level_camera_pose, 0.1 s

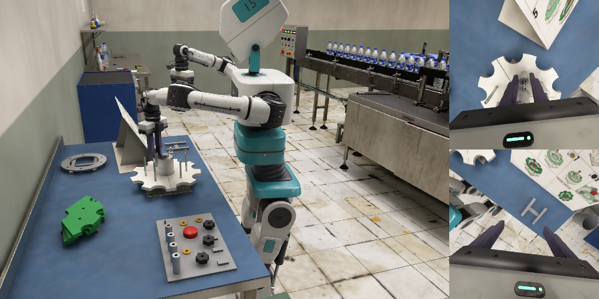R -208 440 1742, 0 100 0, -73 0 69, 108. L -294 592 1397, 1 100 0, 53 0 85, 31. Base. Camera 699, 0 37 93, 100 -1 0
R448610686500600500427500569108 L427648599501600500553500585031 B500500500

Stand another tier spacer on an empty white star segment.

L427644599
